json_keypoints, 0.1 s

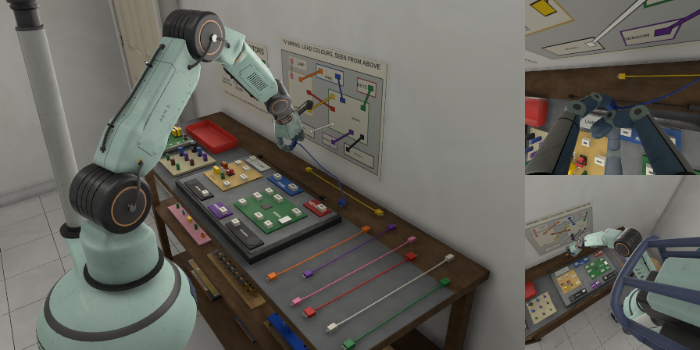R 626 265 144, 48 33 -81, -40 -74 -54, 19, tips 0 -11 147, -18 -10 108, -17 14 149. Base. Camera -118 -802 758, 43 76 -49, 84 -53 -8
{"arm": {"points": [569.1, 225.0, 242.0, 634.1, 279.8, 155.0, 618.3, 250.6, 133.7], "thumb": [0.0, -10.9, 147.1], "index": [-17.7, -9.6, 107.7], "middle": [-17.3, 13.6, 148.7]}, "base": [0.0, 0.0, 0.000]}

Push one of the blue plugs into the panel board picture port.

{"arm": {"points": [555.5, 219.4, 247.5, 623.6, 263.8, 158.4, 616.7, 244.1, 146.5], "thumb": [0.0, 1.8, 140.4], "index": [-17.5, -9.6, 108.4], "middle": [-2.6, -3.8, 139.4]}, "base": [0.0, 0.1, 0.000]}
